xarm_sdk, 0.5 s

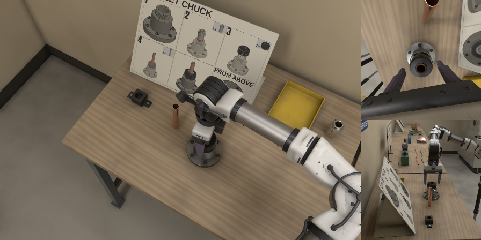R 647 260 106, 0 -1 -100, 99 13 0, 80. Base. Camera 242 94 1040, 39 24 -89, 52 -86 -1
arm.set_servo_cartesian([647.5, 260.3, 105.8, -179.8, 0.3, 97.2])
arm.set_gripper_position(618)
base.move(0.0, 0.0, 0.0)

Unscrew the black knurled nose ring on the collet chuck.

arm.set_servo_cartesian([647.0, 260.7, 86.8, -179.7, 0.4, 97.5])
base.move(-0.1, -0.1, 0.0)
